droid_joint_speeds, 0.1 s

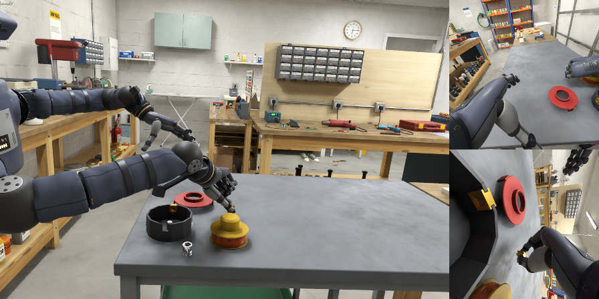R joints 70 41 -61 72 87 -49 -75, 732 -224 34, 64 -9 -76, 14 99 0, 0, tips 15 38 124, 16 57 126, 6 45 63, -10 43 56, -22 42 50. L joints 93 37 -83 111 54 -66 96, 579 21 129, 14 -48 -87, -99 -11 -10, 96, tips 15 31 112, 21 -124 112, 4 -125 113, -13 -124 109, -29 -120 89. Torso joints 605. Camera 550 -947 371, 21 95 -24, 98 -20 6

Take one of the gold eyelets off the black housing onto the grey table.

[-0.08, -0.04, 0.00, -0.06, -0.01, 0.07, -0.06, 1.00, 0.000, 0.000, 0.000, 0.000, 0.000, 0.000, 0.000, 0.000, 0.000, 0.000, 0.000, 0.000, 0.000, 0.000, 0.000, 0.00, 0.01, 0.00, 0.00, 0.00, 0.01, -0.01, 0.00, 0.000, 0.000, 0.000, 0.000, 0.000, 0.000, 0.000, 0.000, 0.000, 0.000, 0.000, 0.000, 0.000, 0.000, 0.000, 0.000]
